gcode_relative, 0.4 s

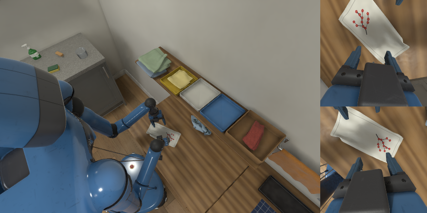R 393 -42 72, 36 28 -89, 84 -51 18, 71. L 456 81 71, 1 -27 -96, -85 51 -15, 71. Base. Camera 205 -392 1138, 28 47 -84, 78 -62 -9

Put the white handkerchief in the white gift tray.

T1 G91 G1 X1.4 Y23.1 Z-13.9 A2.8 B3.3 C-13.4 S74.9
T2 G91 G1 X18.0 Y-16.2 Z-12.4 A2.1 B2.7 C-13.4 S74.4
